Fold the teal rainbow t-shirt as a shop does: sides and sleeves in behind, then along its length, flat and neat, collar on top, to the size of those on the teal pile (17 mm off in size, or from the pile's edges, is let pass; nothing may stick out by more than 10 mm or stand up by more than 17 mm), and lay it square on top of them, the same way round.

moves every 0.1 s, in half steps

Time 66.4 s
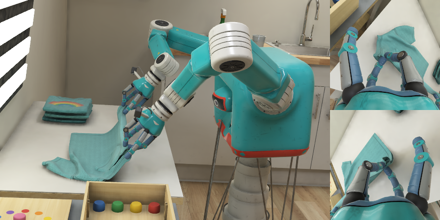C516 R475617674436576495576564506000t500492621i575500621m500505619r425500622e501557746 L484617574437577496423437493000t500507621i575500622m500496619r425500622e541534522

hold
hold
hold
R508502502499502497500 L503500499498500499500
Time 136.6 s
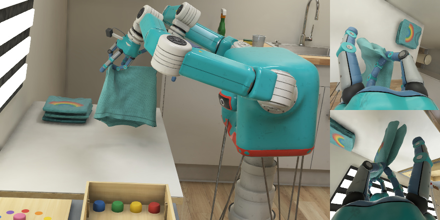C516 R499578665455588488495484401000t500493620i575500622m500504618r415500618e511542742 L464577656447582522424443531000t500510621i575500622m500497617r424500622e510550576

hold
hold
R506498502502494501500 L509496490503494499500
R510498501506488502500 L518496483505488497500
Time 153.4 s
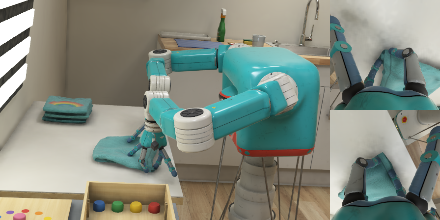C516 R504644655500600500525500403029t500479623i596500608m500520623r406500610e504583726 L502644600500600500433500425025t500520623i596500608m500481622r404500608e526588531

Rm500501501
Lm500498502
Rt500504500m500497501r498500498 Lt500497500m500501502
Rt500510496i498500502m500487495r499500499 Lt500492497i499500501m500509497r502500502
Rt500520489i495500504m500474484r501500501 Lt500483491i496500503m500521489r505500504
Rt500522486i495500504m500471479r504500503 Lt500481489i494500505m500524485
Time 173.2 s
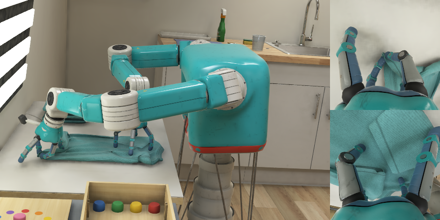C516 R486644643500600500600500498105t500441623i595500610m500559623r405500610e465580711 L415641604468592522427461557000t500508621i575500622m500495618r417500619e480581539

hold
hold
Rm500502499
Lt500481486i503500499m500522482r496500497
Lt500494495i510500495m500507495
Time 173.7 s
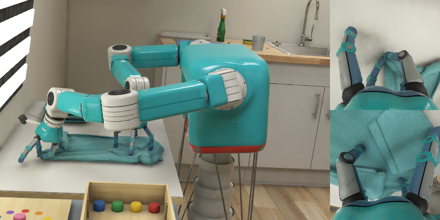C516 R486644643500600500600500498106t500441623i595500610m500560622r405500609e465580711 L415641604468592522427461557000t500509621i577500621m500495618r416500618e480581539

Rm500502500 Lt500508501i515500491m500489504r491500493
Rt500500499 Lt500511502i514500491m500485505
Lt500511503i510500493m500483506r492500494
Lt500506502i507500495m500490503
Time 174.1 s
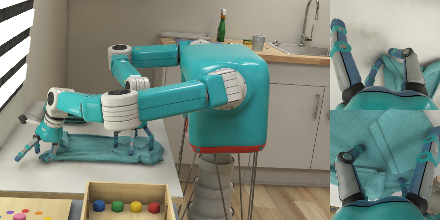C516 R486644643500600500600500498106t500441623i595500610m500560622r405500609e465580711 L415641604468592522427461557022t500519623i591500612m500483622r412500615e480581539

Rm500501501 Li505500496m500497501
Rt500500501 Lt500499500
L500490500500498500500t500499500r497500497
Rm500500501 L498480499500492500500r497500497
L497470497500488500500r496500497
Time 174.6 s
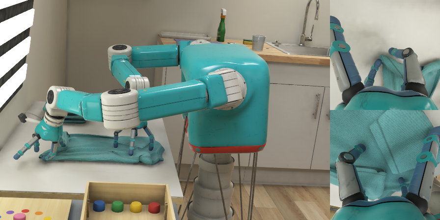C516 R486644643500600500600500498106t500441623i595500610m500561623r405500609e465580711 L415639604467592521426461555027t500520623i596500609m500480623r410500614e480580539

L497468497502486501500
Ri501500499r499500499 L498470499502484501500r497500498
Rt500503500m500495501 L498474499503484499500t500498500m500501500r495500496
Rt500508500i498500501m500488501r502500502 L501480503501484498500t500496499m500504499r497500497
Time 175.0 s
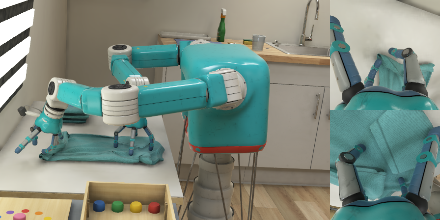C516 R486644643501600500600499498106t500441623i595500610m500560623r405500610e465580711 L414633604465592519420461545026t500519623i596500608m500480623r407500611e480577539

Rt500509501i495500504m500486501r505500504 L506488506499484497500t500499500m500501500r497500497e493486510
Ri494500505m500488501r507500505 L516492516499484496500t500497499m500503499
Rt500502500i496500503m500493501r506500504 L524494524500484494500t500490495i497500503m500514493r499500499
Ri499500500m500496500r505500504 L530494532498484493500t500496500i501500500m500504500r497500497
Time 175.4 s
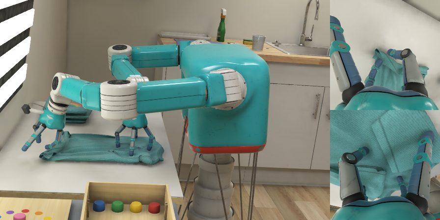C516 R486644643501600500600499498092t500448624i588500615m500554624r411500614e464580711 L416632606466593514415463536020t500516623i596500609m500483622r407500611e478575541

Rt500500499i501500499m500498500r505500503 L536494539498482493500t500498502m500501502r497500497
Rr502500501 L541494544498482493500t500500503i501500499m500498504
Ri500500499m500497500r498500498 L542496547498482493500t500497501m500502502
Ri501500499r495500497 L541496549498484493500t500495500m500504500
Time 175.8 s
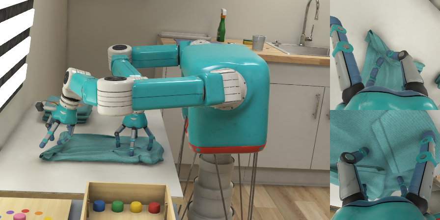C516 R486644643501600500600499498092t500449623i588500615m500554623r415500617e464580711 L424631614469595509409468525011t500512623i595500609m500487623r407500611e476574548

Ri503500498r495500497 L542496547498484493500t500494500m500506500
Ri504500497m500498500r496500497 L537498543498482493500t500494500m500506500
Ri503500498r496500497 L532500539497482495500t500495500m500506500
Ri503500498 L528506538499484496500t500497498i501500499m500505497r497500497
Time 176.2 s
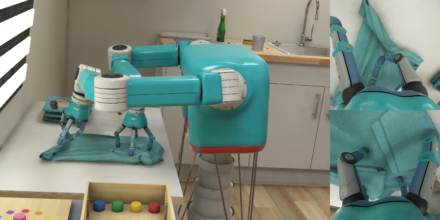C516 R486644643501600500600499498092t500448623i591500613m500554623r409500613e464580711 L433631625474596503404474511000t500504624i595500609m500493624r407500611e473574556

Rr496500497 L528514538501486496500t500488493i499500501m500518489r498500499
Ri501500499 L525520535499486496500t500488493i494500505r503500503
Ri502500498r498500498 L520522529499488497500t500495498i493500506m500506497r507500505
L514524521501488498500t500497498m500505497r505500504
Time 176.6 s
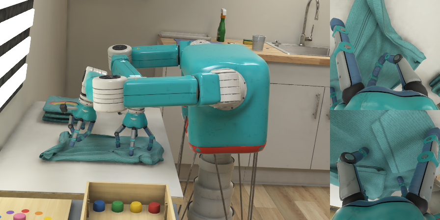C516 R486644643500600500600500498092t500448623i593500611m500554622r407500611e464580711 L439636633476597500403476502000t500503623i591500613m500494623r410500613e471577563

Ri501500499 L509524511501490498500i498500501m500505497r503500502
L502524507500494500500i501500499
L494524505499498502500t500497498r499500499
L495516503r501500500
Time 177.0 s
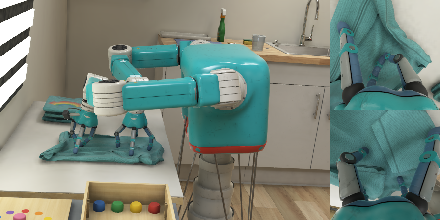C516 R486644643500600500600500498092t500448623i594500610m500554622r408500612e464580711 L439641634477597499403477496000t500504623i587500616m500494623r413500616e471581566

L499504502499500502500t500489493i504500497m500515490r501500500
Lt500479484m500529476r502500501
Lt500472475i501500499m500537461r504500503
Rm500498501 Li499500501m500537462r505500503
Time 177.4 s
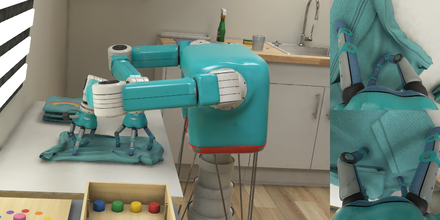C516 R486644643500600500600500498092t500448623i594500610m500554622r408500612e464580711 L439643635476597498403476496000t500502622i588500615m500495622r414500616e471581566

L498498499501500504500t500473477i498500501m500537463r506500503
Rt500499500i501500499 L492498500500500508500i499500501r506500503
Ri502500498 L488498498499500510500r505500503
Rt500499500r497500497 L487498500498500512500i497500502m500538462r504500502
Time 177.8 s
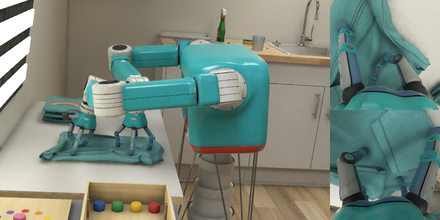C516 R486644643500600500600500498093t500448623i595500609m500554623r408500612e464580711 L437643635471596498404471496000t500501621i586500617m500494623r421500620e471581566

Rt500499500 L485498500500500515500i499500501
Rr498500498 L484498499500500515500r502500501
Rr496500496 L480498498499500516500m500538461
L477498499499500516500
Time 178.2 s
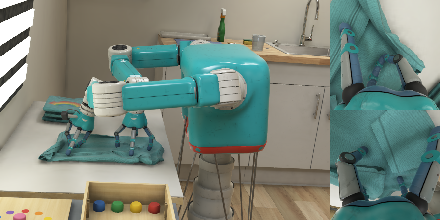C516 R486644643500600500600500498094t500447623i596500608m500554623r409500613e464580711 L433643634461592497408461496000t500501621i584500618m500494623r424500622e471581566

Rm500497501 L475498499499500516500
L475498499498500518500
L475498499498500518500e498496506
Rm500496501 L473498498498500518500
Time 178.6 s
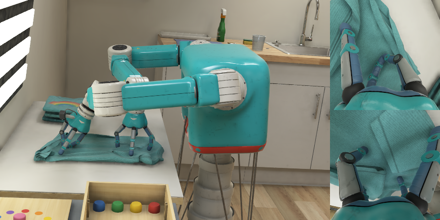C516 R486644643501600500600499498094t500447623i596500608m500554623r408500612e464580711 L427643634449586496414449497000t500501621i584500618m500494623r424500622e471581567

L469498499499500516500
Rt500501500 L467498498498500514500
L465498497498500512500
Rm500496501 L463498499500502508500
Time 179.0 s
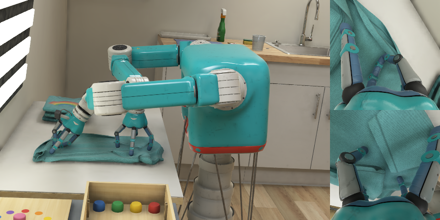C516 R486644643501600500600499498094t500447623i596500608m500554623r408500612e464580711 L419643634440580495420440497000t500501621i584500618m500494623r424500622e470582568

L463498499500500506500
Rm500496501 L463498499500500506500
Rm500496501 L461498498498500506500
L463498497498500506500
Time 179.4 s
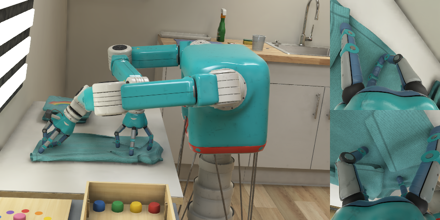C516 R486644643501600500600499498093t500447623i596500608m500553623r408500612e464580711 L410643633437577495423437498000t500501621i584500618m500494623r424500622e470582571

L467498498500500506500
L469498499501500504500
L471498499501500504500
L473498500
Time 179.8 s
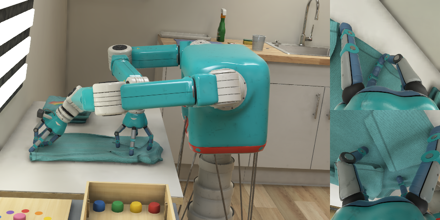C516 R486644643501600500600499498092t500447623i596500608m500553623r408500612e464580711 L403643633434575495425434498000t500501621i584500618m500494623r424500622e470583573

L482500498499500502500
Rm500497500
L500498500499500502500
hold
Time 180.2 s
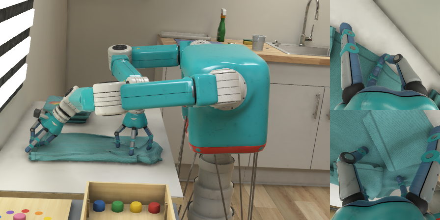C516 R486644643501600500600499498091t500447623i596500608m500552623r408500612e464580711 L401643633433575495425433498000t500501621i584500618m500495623r424500622e470584574

hold
Rm500499501
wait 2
R501484503t500501500m500498501 L501484498501500498500
R502468501 L503470497t500479483i503500498m500533470r496500498
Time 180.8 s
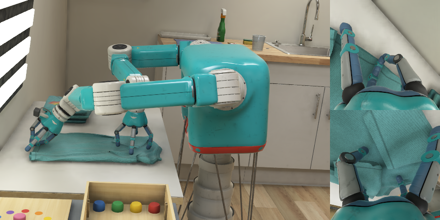C516 R486642643500600500600500498090t500448623i596500608m500551624r408500612e464579711 L401641633434575495425434498000t500501621i584500618m500494623r424500622e470583574

R503454499t500506500i499500501m500492499r497500497 L506460495501500496500t500495494m500515488r488500494
R502450501t500512500i497500503m500484498r499500499 L511460493500500494500t500505501i509500493m500500499r485500491
R502454501498506499500t500501500i501500500m500498499r496500496 L511462491500502492500t500513501i507500494m500490500r486500490
R502460501496512499500t500510499i498500502m500487498r497500497 L512464487502504488500t500507501m500494501r492500493
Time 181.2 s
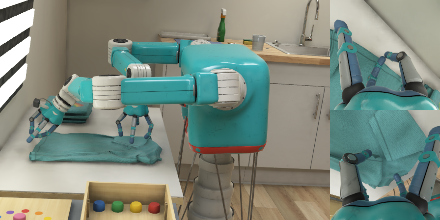C516 R486634643500600499600500496072t500455623i595500609m500540623r409500613e464574712 L402634631437578496422437498001t500507622i589500614m500493622r411500615e470578571

R501462503494522498500t500501500i501500499m500503501r498500498 L514464481502506486500t500509501i505500496m500490501r493500495
R501466504495528496500t500502500m500499501r495500496 L517464478502504486500i504500497m500495501e503470470
R501468504493532496500t500501500m500499500 L519464472502504486500t500505500i504500497m500494500r495500495
R503470505492534498500t500504500m500495500 L520468469503506484500t500503500i503500497m500496500r497500497
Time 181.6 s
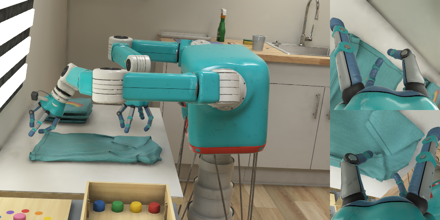C516 R486625644502600494596497474067t500459623i594500611m500538623r406500610e464571716 L406626626447585500415447501019t500517623i593500611m500484623r405500610e470572564

R502474507492534498500t500505500m500496500 L523472465503506484500t500504500i503500497m500496500
R501476509492532498500t500505500m500495500 L525474462502504486500t500504500i503500497m500495500
R503482511493530496500t500505500m500495500 L525478460502504486500i502500498
R503484511493528496500t500505500m500495500 L526482458502504486500t500503500m500497500
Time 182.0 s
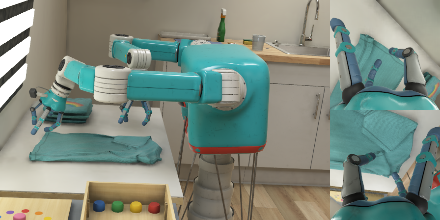C516 R486621646502599488587492451055t500465623i594500610m500533623r404500609e464570721 L412621617457590504410456503028t500521623i592500612m500479623r404500608e473568555

R503488511492526498500t500505500m500495500 L525488460502504488500
R501492509494524498500t500505500m500495500 L524490464502504488500t500502500i505500496m500498500
R502494507496520499500t500505500m500496500 L521492467501504490500
R500496506496516499500t500505500 L518496470500502492500
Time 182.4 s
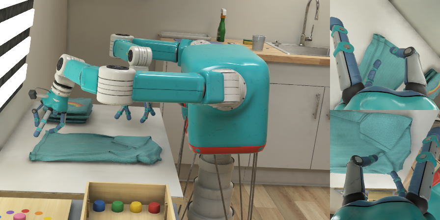C516 R486620647501599484578489439044t500470623i594500610m500528623r404500609e464570725 L416620610463593506407463505032t500523623i594500611m500478623r404500608e476567547

R501498504498510499500t500506498i501500499m500491497 L510496482
Rt500502500i502500498m500499500
R502498501500500500500t500505499i501500499m500492498r501500500
Rt500499501i503500497m500503501r500500499 L502498501
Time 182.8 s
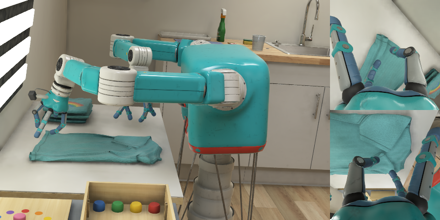C516 R486620648501598483575488435032t500476622i594500611m500522622r405500610e464570726 L417620608465594506406465505033t500523623i596500609m500477623r404500608e477567545

R502498501500498500500i502500498m500502501
R505500497501496498500t500498501i503500497r498500498 L501500504503494499500
R506502494501492498500i502500498r497500497 L500502506503488497500
R509506492499490497500t500504499i502500498m500495499r497500498 L500504508503482497500
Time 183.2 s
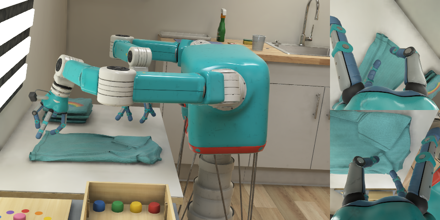C516 R487621647503598483578487439037t500474623i593500611m500525623r407500611e464571725 L417621609467594505406467499033t500523623i596500609m500477623r404500608e476567546

R509506492499490496500t500503500i503500497m500498500r497500497 L498506508504480495500t500499500
R509508490501488496500t500505499i502500498m500493498 L497506510504478495500
R510508488501486496500t500502501i503500497m500499501r498500498 L498508512504474495500
R512508489500484494500t500504498i503500498m500493498r499500500 L499508510504472493500
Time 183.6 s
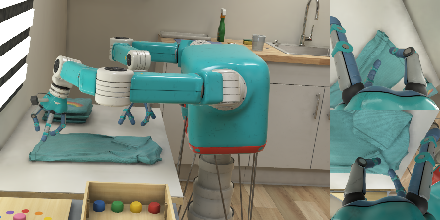C516 R488623645507598484582485445028t500479623i593500612m500520622r405500609e464573723 L417623611469595503406470483032t500522623i596500609m500477623r404500608e475569550

R512510489500484494500t500502500i504500497m500500501r499500499 L498508512504472493500
R512510487500484494500t500505499i503500498m500494498r501500501 L496510513506470494500
R513510485500484494500t500500501i502500498m500500501r500500499e500508485 L496510513506468494500
R513512485500482494500t500502499i500500499m500495498r499500499e500508485 L498510514507468492500
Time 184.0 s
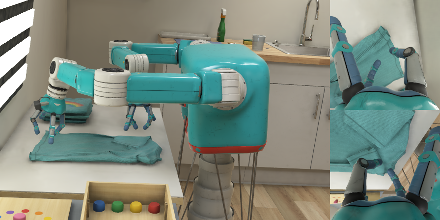C516 R491626642515598485588480457021t500482622i596500609m500517622r406500611e464576720 L416626614475597500412478458032t500522623i596500609m500477623r404500608e473570555

R513512485500482494500t500509496i497500502m500486494r501500500 L498510514507468492500
R513512485500482494500t500501500i501500499m500499500r498500498 L496512513504466493500
R513512485502482494500t500506497i499500501m500492496r499500499 L496512513504466493500
R512512487502482494500t500497503i502500499m500505504r496500496 L497512516507466492500t500496499i499500500m500505499r501500501
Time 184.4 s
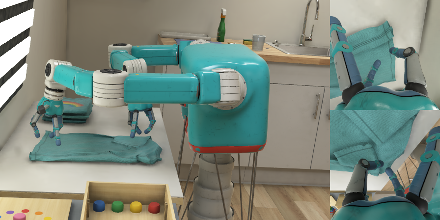C516 R494629639522597488592476470007t500488620i595500609m500509619r408500612e464578715 L415629617482598499425486436031t500522623i596500609m500477623r404500608e471573561

R515512486500482494500t500500501i500500501m500499500r496500497 L498512514507466492500t500499500i501500499m500501500r499500500
R513512485499482496500t500508496i496500503m500487493r498500499 L496510511506468494500t500497499i501500499m500504499r500500501
R512512487499482496500t500502501i500500499m500500502r496500497 L496510511506468494500t500501500m500499500
R512510487500482494500i502500498 L498510514504470493500i503500497m500499501r501500500
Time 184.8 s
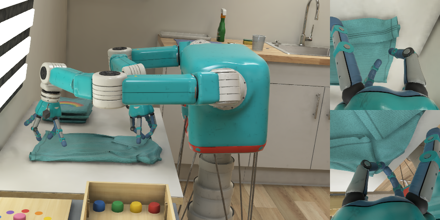C516 R497632636527596491594472483002t500490621i594500610m500506619r406500610e465581711 L414632620488599500443493418027t500520622i594500610m500480622r404500609e470575566

R512510487500484494500t500498504m500505506 L496508513504472493500t500502501
R512508489499486496500t500501500m500501501 L496508511506472494500r499500499
R510508488501486496500t500508496i498500502m500489494r502500502 L499508510506474495500
R509508490501488496500t500503500i500500501m500497500r500500499 L499506510504478495500
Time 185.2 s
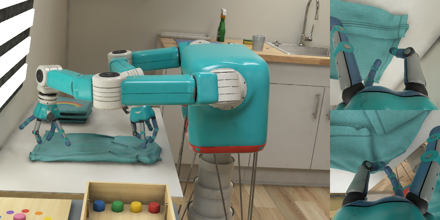C516 R499634633532595495595468494000t500493621i596500609m500505620r405500609e466584707 L413635622493600502460499408030t500522623i595500610m500478623r404500608e470577571

R509506490499488496500t500502502m500499502 L498504508504480495500
R509506492499490496500t500501502m500500503 L498504508503482497500
R506506494501492498500t500504501m500497501 L500506506503484497500
R506512495503494499500t500505497m500493496r497500498 L501512504501490496500
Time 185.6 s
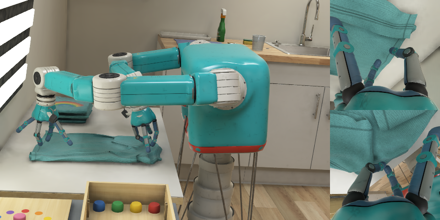C516 R500636632534594498594466501000t500494624i595500610m500505624r407500612e466586704 L413637624497600503472502404030t500522623i595500610m500478623r404500608e470578574

R503520499504498501500t500515490i499500501m500479485r499500499 L502516501
R502524501504500501500t500518488i495500504m500474481r503500503 L502520501501500498500
R503524499504500501500t500511494i493500506m500484490r505500504 L502520501501500498500
R503524499504500501500t500503499m500495498r505500504 L502520501501500496500
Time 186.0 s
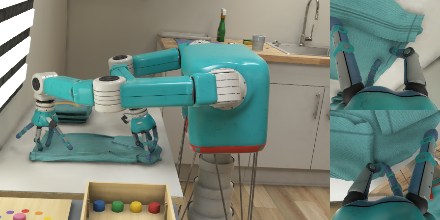C516 R500642631534594501594466500000t500495623i590500614m500504623r410500613e467588702 L413641624499600504473503404030t500522623i595500610m500478623r404500608e470581576

R502520501504498499500t500502499i496500503m500496498r505500504 L501518498
R503512503t500513491i499500500m500481486r503500502 L501510498
R506504506500496500500t500522482m500467470r501500501
R510502509498494499500t500526477i501500499m500462460 L502502501
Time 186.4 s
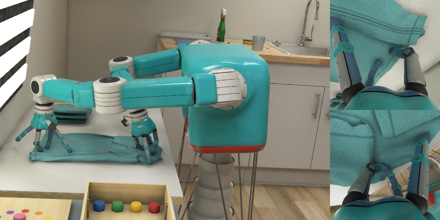C516 R501644632534594502594466502000t500498621i585500618m500504623r414500617e468589701 L412643624499600504473504404029t500521623i595500610m500478623r404500608e470582577

R510500509499494497500i501500499r501500500 Lm500501500
R512500510499494497500t500525479i501500499m500462460
R512500510497492497500r502500501
R512500510497492497500r505500503
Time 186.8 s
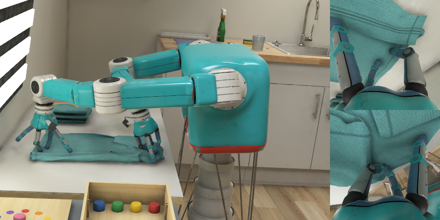C516 R503645634536593502593464508000t500499621i582500620m500505623r415500617e468590703 L412643624499600504473503404028t500521623i595500610m500479623r404500608e470582577

R510500509499494497500i503500498r506500503
R510500509499494497500
R508500509r504500502 Lt500502501
R505498504498498499500r504500502
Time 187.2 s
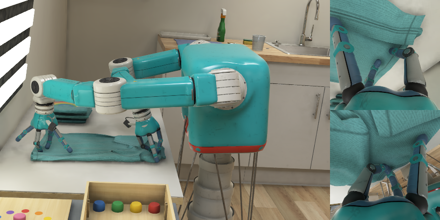C516 R505645636537593503592462511000t500499621i582500620m500505623r422500621e468591704 L412643624499600504473503404028t500521623i595500610m500479623r404500608e470582577

hold
R502500501
hold
hold
R502486501501498503500i504500498m500462461 L502492501t500503502m500499500
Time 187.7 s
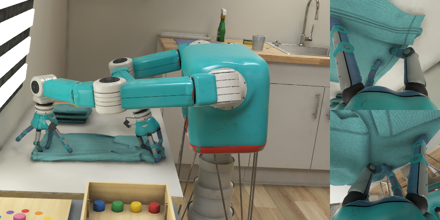C516 R505644636537593503592463512000t500499621i582500619m500505623r424500622e468591705 L412643624499600504473503404028t500521623i595500610m500479623r404500608e470582577

R500472500501498504500t500517486m500469472r495500497 L502480501t500505502m500497500
R498464499498498506500t500503497i508500494m500488491r488500493 L501470498500498500500
R497462501498498508500t500493502i511500491m500502499r485500491 L501466496500496500500t500502499m500497500
R496464501498496508500t500489502i510500492m500509500r488500492e492466498 L502468494500496500500
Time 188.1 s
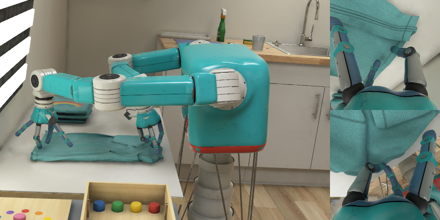C516 R504637636533594502593467514000t500494622i591500613m500506623r412500615e467587704 L412637623499600504475504403036t500525624i595500610m500476623r404500608e470580576

R492472500498494508500t500494502i507500494m500505501r490500493e495470496 L500472494500496500500t500501499m500497500
R489482501496490511500t500492501m500509501r493500495 L500482492498494499500
R487486502498484514500t500496500m500505500 L501488490498492499500t500503500m500496500
R484490503497482516500t500493500m500507500 L501494484498492499500
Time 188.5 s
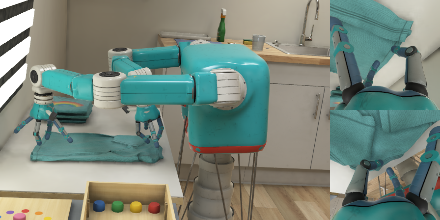C516 R501634636525597503594475522014t500486623i596500609m500513623r404500609e466581703 L412634622500600503479503402040t500527623i595500610m500473623r404500608e469578575

R480492502495482515500t500497500m500504500r499500499 L501494477498492499500t500503500m500497500
R478492504495482515500t500494500m500506500 L501494475498490499500t500503500m500497500
R475492505497484516500t500497500 L501494471498490499500t500503500m500497500
R473494506498484514500t500495500m500506500 L501496469498492499500t500503500m500497500
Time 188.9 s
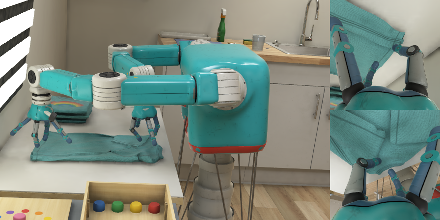C516 R495633637512599502592488536027t500480623i596500608m500520623r405500610e465577704 L412634615500600501487501401048t500531623i595500610m500469623r404500608e470577571

R471494506498484514500 L501496469498494499500t500503500m500497500
R474496504496486513500t500496500m500505500 L501496469499492502500
R476496503496488511500t500496500m500504500 L501496469499492502500t500502500m500497500
R478496504497490510500 L500498473498494499500m500498500
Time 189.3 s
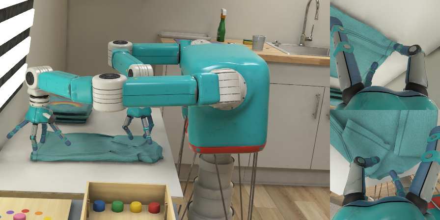C516 R490632638503600501589497545036t500476623i596500608m500525623r405500610e465575706 L412634609499600501491501400053t500534623i595500610m500467623r404500608e470577565

R482496505498492508500m500502500 L501498477
R491498503 L502498486500498500500
hold
hold
hold
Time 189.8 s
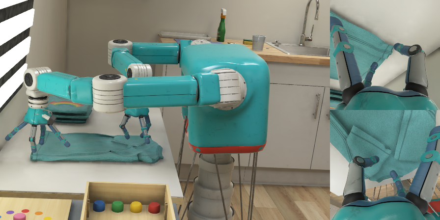C516 R487632639500600500588500548039t500474623i596500608m500526623r405500610e464574707 L412634606500600500493500400055t500534624i595500610m500466623r404500608e471577563

hold
R500506500 L502502501
R500514500 L501508503
R502522501 L501514503
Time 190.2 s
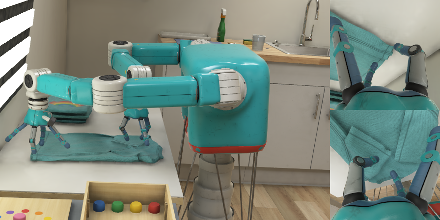C516 R487635639500600500588500548039t500474623i596500608m500526623r405500610e464575707 L412635606500600500493500400055t500534624i595500610m500466623r404500608e471577563

R502526501 L502516501
R503526499 L502516501
R503526499 L502516501
R502524501 L502514501
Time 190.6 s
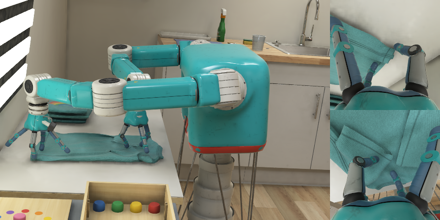C516 R487641639500600500588500548039t500474623i596500608m500526623r405500610e465579707 L412640606500600500493500400055t500534624i595500610m500466623r404500608e471580564

R500518500t500503500m500497500r499500499 L500512500t500495500i502500498m500505500
R498508499t500506498i499500501m500492497 Lt500495499i501500499m500507499r501500501
R497500497t500503500i501500500m500497500 L502498501t500486496i499500501m500519494r504500503
R495496496t500503501m500497501 Lt500495500i502500498m500505500r499500500
